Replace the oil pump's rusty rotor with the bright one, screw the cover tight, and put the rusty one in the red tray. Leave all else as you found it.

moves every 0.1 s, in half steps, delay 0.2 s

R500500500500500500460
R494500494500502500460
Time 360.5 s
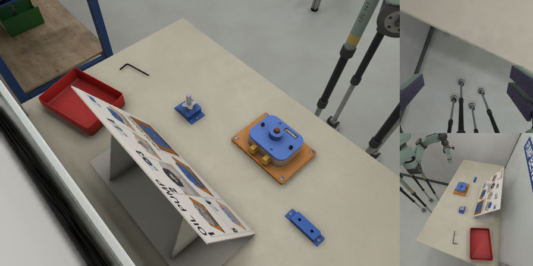C555 R641656356490599489409495542120e716624413

R486498483501502499460
R478498472501504499460
R471498464500506497460e469488463
R468498462501506496460e465486462
R468498462501506496460e464486463
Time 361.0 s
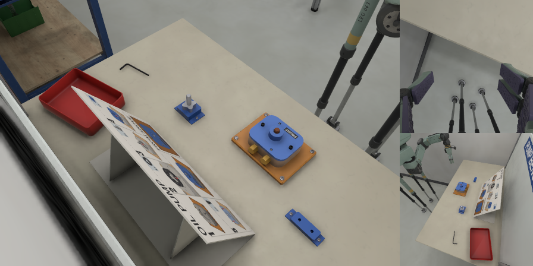C555 R636656351491599490410496544089e711623407

R471498462501506499460
R469498460501506499460
R468498462500504497460
R468498462500506497466e461490469
R468498462500506497500e459490470
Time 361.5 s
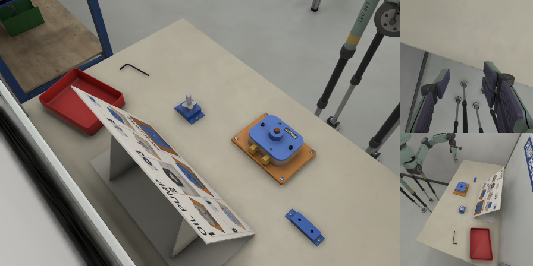C555 R627655340493599493413497549043e701621396

R469498463500506497500e459494470
R469498463500506497500e458496471
R469498460501506499500e456496473
R469496460501506499500
R469496463500506497500
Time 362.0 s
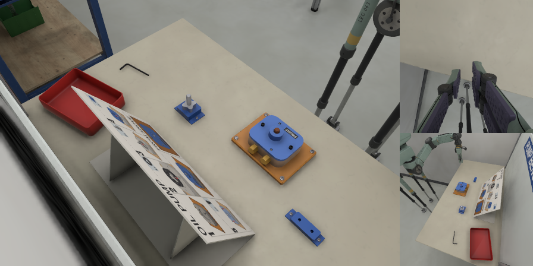C555 R620655330495600495416499554019e691619389

R475498469
R480500477499502499500
R490500487500502500500
hold
hold
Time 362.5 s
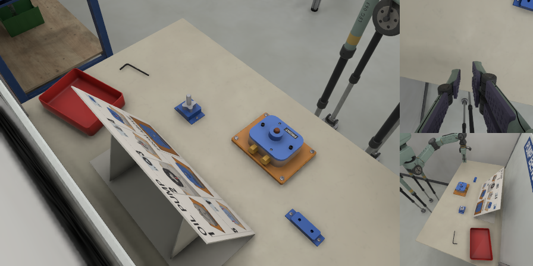C555 R613654322496600496418499557019e679619383

hold
B500499500
B500495500
B500489500
B500484500
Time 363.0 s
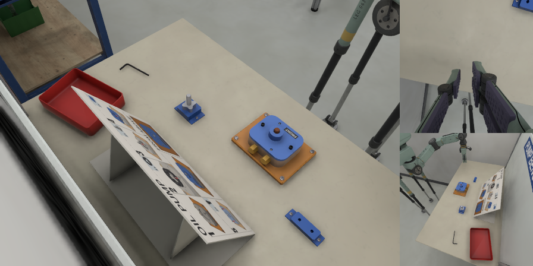C555 R613654322496600496418499557019e679619383

B500479500
B501475500
B501470500
B501466500
B500463500
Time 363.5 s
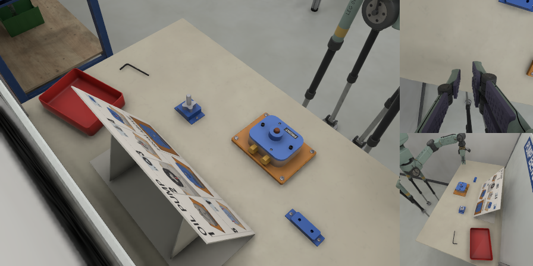C555 R605654332496600496418499557019e671619392

B500462500
B501459500
B501458500
B501458500
B500458500
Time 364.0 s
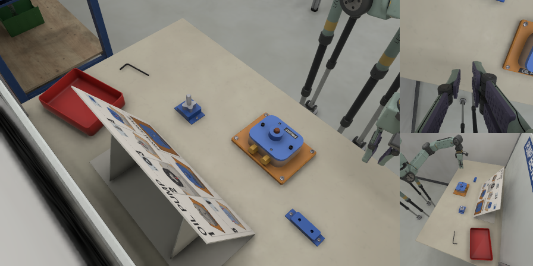C555 R591654348496600496418499557019e657619409

B500458500
B501460500
B501463500
B501466500
B500469500
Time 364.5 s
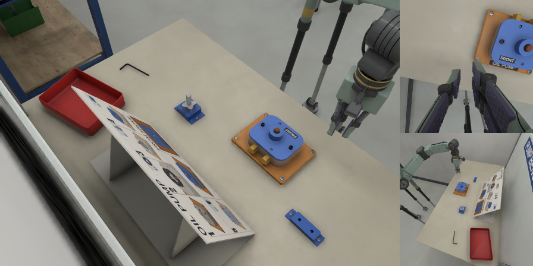C555 R578654364496600496418499557019e645619423

B500472500
B500476500
B501481500
B501486500
B500491500
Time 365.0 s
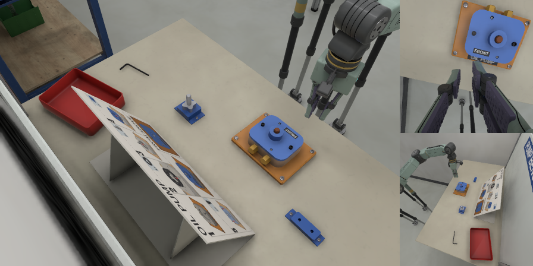C555 R567654377496600496418499557019e633619437

hold
hold
hold
hold
hold
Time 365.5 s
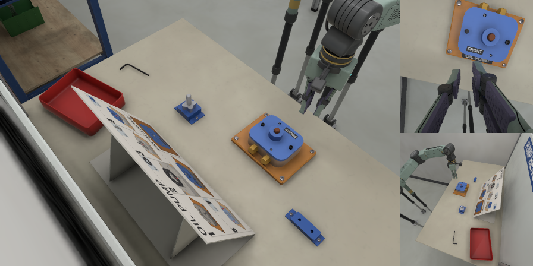C555 R566654378496600496418499557019e632619439

hold
hold
R487498487501500499500
R475494471503502497500
R459492453504502496500
R454494444506502494500
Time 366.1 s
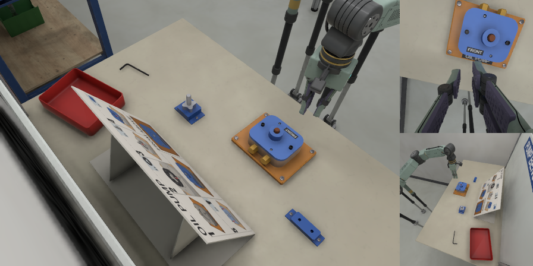C555 R564654376497600497418499557019e627619437

R465502462e429494482
R483510483500500497500
R497508494
hold
hold
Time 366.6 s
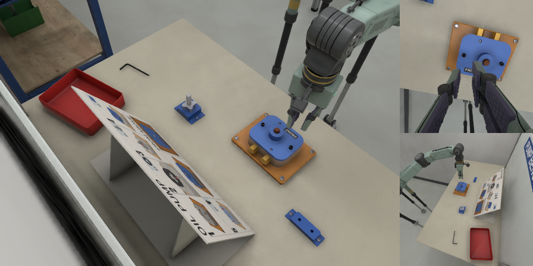C555 R556654367500600500419500558019e612619432

hold
R500512497
R500526494
R499538493
R499544493
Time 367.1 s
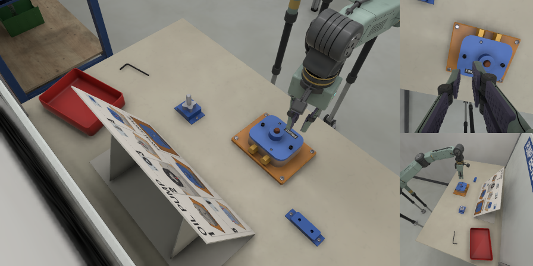C555 R556656366500600500419500558019e613620432

R500548492
R500548492e507520496
R499542493e506516497
R500536494e504514499
R500526497
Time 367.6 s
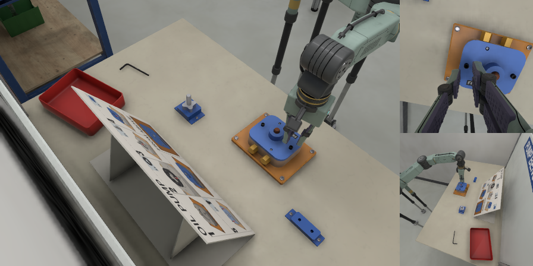C555 R556668364500600500419500558019e614626431

R500518500
hold
hold
hold
R500500500500500500482
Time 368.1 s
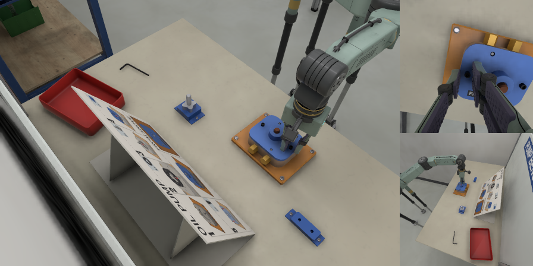C555 R556673364500600500419500558019e615628430

hold
hold
hold
hold
hold
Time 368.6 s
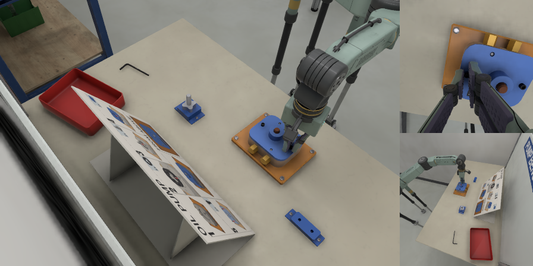C555 R556673364500600500419500558007e615628430

hold
hold
hold
hold
R501500501500452500500
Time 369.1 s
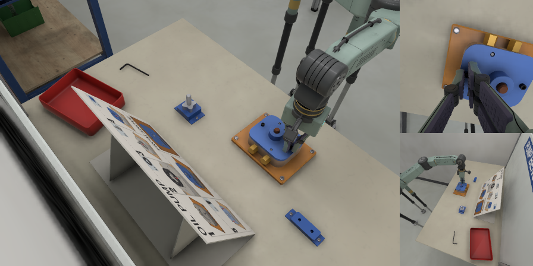C555 R556673364500600500419500558005e615628430

R501500501500404500500e500492500
R501500501500386500500
R501500501500384500500
R500500503500382500500e503490503
R499500501500384500500
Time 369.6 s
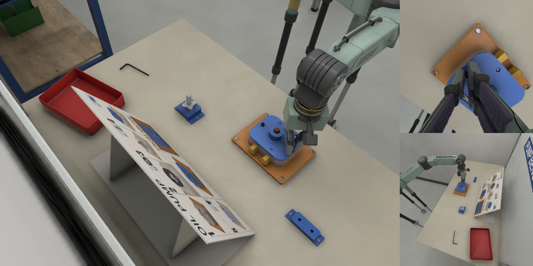C555 R556673364500600500401500484004e615628430

R499500501500386500500e500488503
R499500501500384500500
R499500501500384500500e496486501
R499500501500384500500
R500500500501386499500
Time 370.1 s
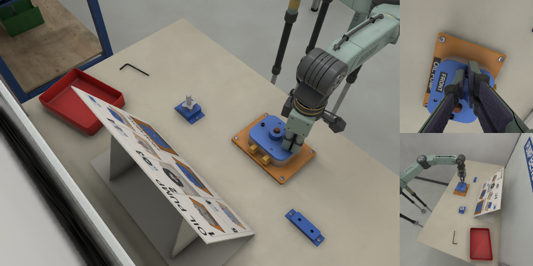C555 R556673364500600500470500405004e615624431

R499500499501384499500e494490503
R499500499500386500500
R499500499500386500500e494484503
R499500499500384500500
R499500499500384500500
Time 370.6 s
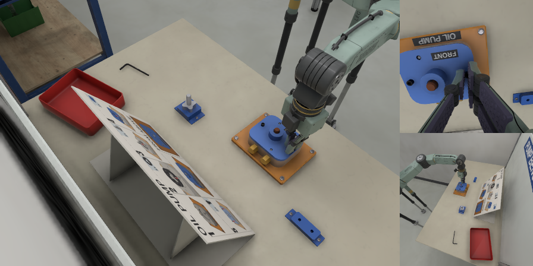C555 R555673364500600500570500429004e614622432

R500500497500384500500e494486503
R500500497500386500500
R501500499500384500500e496484504
R501500499500384500500
R501500499500384500500e496486504
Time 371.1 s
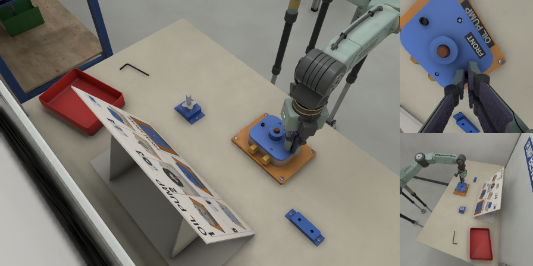C555 R555673364500600500596500529004e613618433

R501500499500384500500
R501500499500386500500e499500499
R503500500500392500510
R503500500500432500507
R500500500500476500500
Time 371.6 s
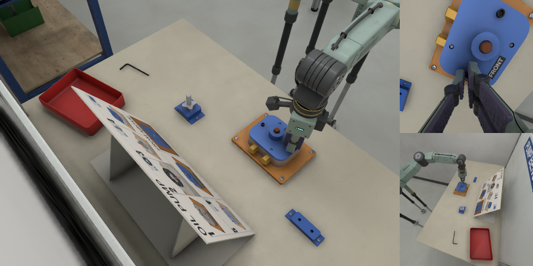C555 R555673363500600500520500598006e613617433

hold
hold
R500500500
hold
hold
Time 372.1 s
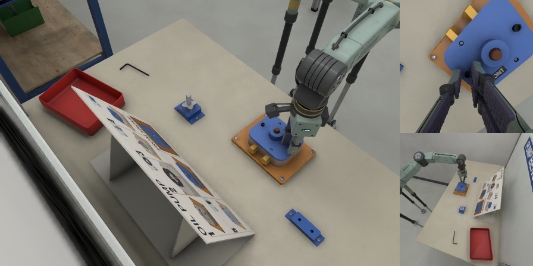C555 R555673363500600500510500600013e613616433

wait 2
R500500500500548500500
R499500501500596500500e501512496
R500500500500616500500
R499500501500616500500e501512496
R499502501500614500500
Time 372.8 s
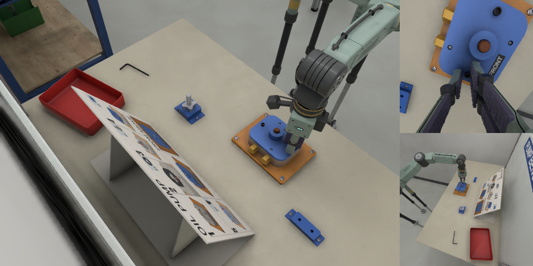C555 R555673364500600500553500585013e613618433

R499500501500614500500e501510496
R501500501500618500500
R500500503500618500500e503510497
R500500503500616500500
R500500500499616499500e500508497
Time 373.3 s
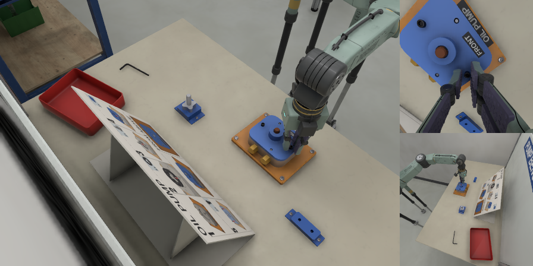C555 R555673364500600500598500482013e614622432

R500500500500614500500
R501500501500618500500e503510497
R501502501500614500500
R501500501500616500500e500506497
R503500500500616500500
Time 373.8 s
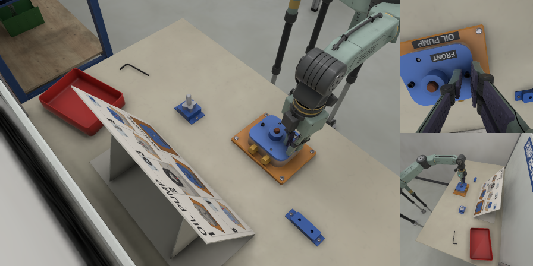C555 R555673364500600500529500404013e615625431

R501500499500618500500e503508500
R501500499500616500500
R501500499500614500500e500504500
R501500499500614500500
R501500499500616500500
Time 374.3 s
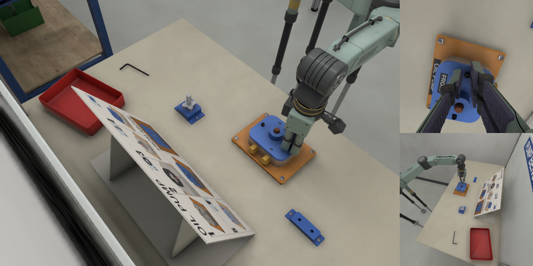C555 R556673364500600500428500430013e615627431

R499500499500616500500e500504500
R499500499500614500500
R500498500500614500500
R501502499500608500494e503508500
R500502497500568500500
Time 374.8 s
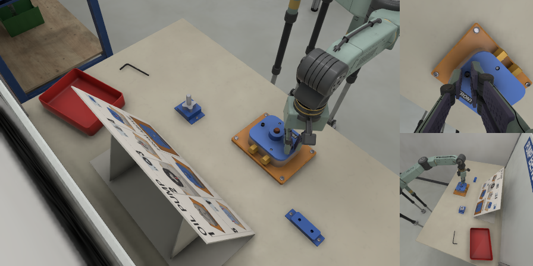C555 R556673364500600500402500521013e615629430

hold
hold
hold
hold
R500500500500452500500
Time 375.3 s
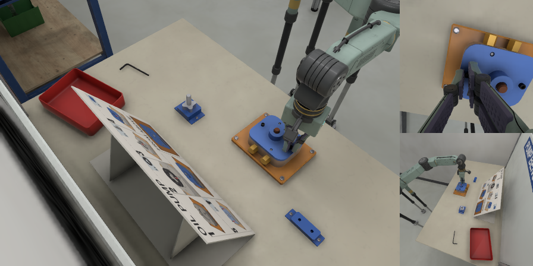C555 R556673364500600500419500558006e614630430

R501500501500404500500e504490504
R501500501500384500500
R500500503499384499500
R500500503499386499500e501490501
R499500501500386500500
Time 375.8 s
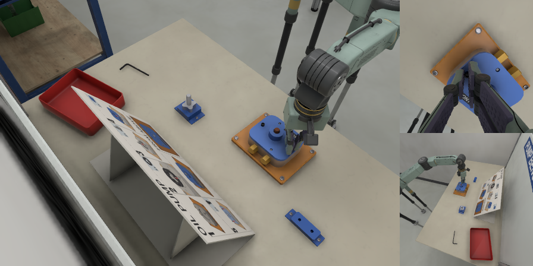C555 R556673364500600500401500483006e615629430

R499500501500384500500e499490501
R499500501500384500500
R499500501500384500500e500490503
R499500501500386500500
R499500501500382500500e500490503
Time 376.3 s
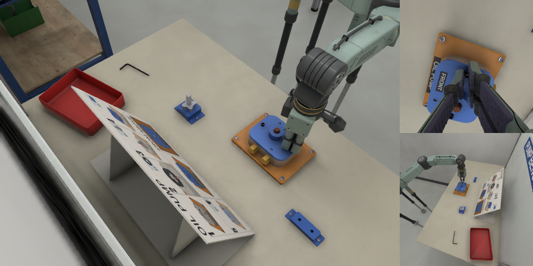C555 R556673364500600500459500409006e615627431

R497500500500384500500
R499500499500384500500e497490503
R499500499500384500500
R499500499500386500500e493486501
R499500499501384501500
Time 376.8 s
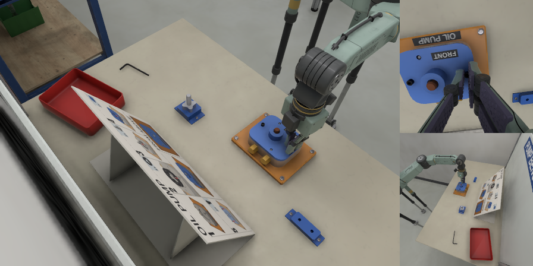C555 R555673364500600499562499421006e615624431

R499500499500386500500e499490504
R499500499500384500500
R500500497500384500500e496486504
R501500499500386500500
R501500499500386500500e497488503
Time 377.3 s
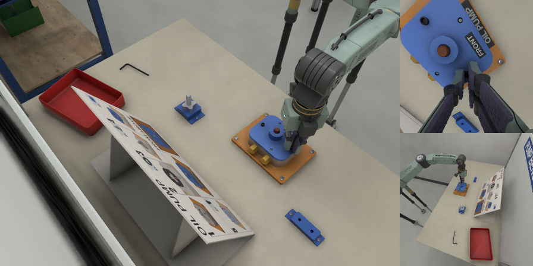C555 R555673364500600500598500520006e614622432

R501500499500382500500
R501500499500382500500e497484506
R501500499500394500507
R500500500500434500500
R500500500
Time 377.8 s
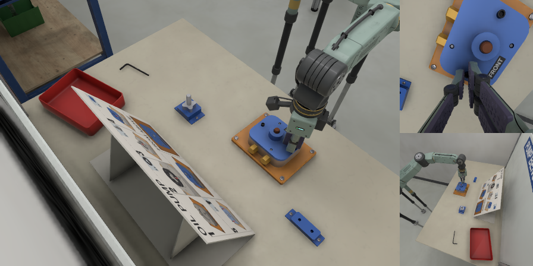C555 R555673363500600500520500598006e612617433

hold
R500500500500500500500
R500500500
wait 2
R500500500500548500500e500500500
R500500500500598500500
